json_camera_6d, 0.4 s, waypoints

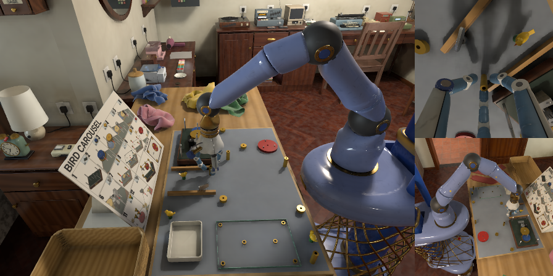R 12 105 889, 3 81 58, -30 -55 78, 26, tips 0 -21 147, 18 10 147, -18 10 147. Base. Camera 648, -3 -81 -58
{"arm": {"position": [0.012, 0.105, 0.889], "rotation": [-0.952, 0.199, -0.231, -0.304, -0.550, 0.778], "gripper": 0.026, "thumb": [0.000, -0.021, 0.147], "index": [0.018, 0.010, 0.147], "middle": [-0.018, 0.010, 0.147]}, "base": [0.000, 0.000, 0.000]}

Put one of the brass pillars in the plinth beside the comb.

{"arm": {"position": [0.011, 0.105, 0.889], "rotation": [-0.952, 0.199, -0.232, -0.304, -0.550, 0.778], "gripper": 0.009, "thumb": [0.000, -0.013, 0.147], "index": [0.009, 0.006, 0.147], "middle": [-0.011, 0.006, 0.147]}, "base": [0.000, 0.000, 0.000]}
